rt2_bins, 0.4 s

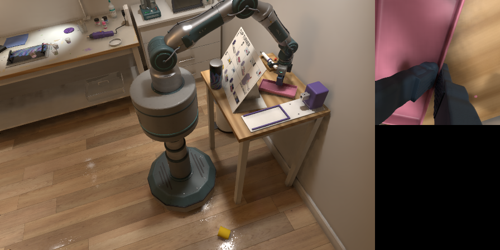R 669 -82 859, 0 0 -100, 73 69 0, 2. Base. Camera -141 -995 1843, 16 64 -75, 93 -34 -10

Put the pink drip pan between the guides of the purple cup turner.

0 129 128 132 128 128 128 255 128 128 128
